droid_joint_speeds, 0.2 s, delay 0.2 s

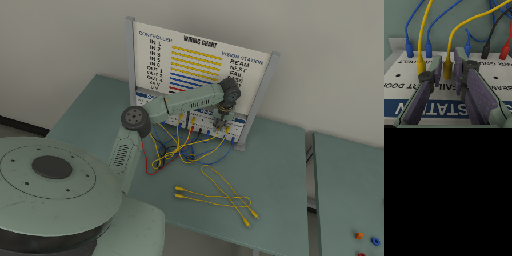R joints -11 104 82 70 85 98 120, 808 -253 137, 12 0 -99, -2 100 0, 17. Torso joints 613. Base. Camera -32 -233 1041, 66 8 -75, 24 -96 12

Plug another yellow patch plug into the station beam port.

[0.01, 0.08, -0.04, 0.01, -0.06, 0.08, -0.13, 0.80, 0.000, 0.000, 0.000, 0.00]
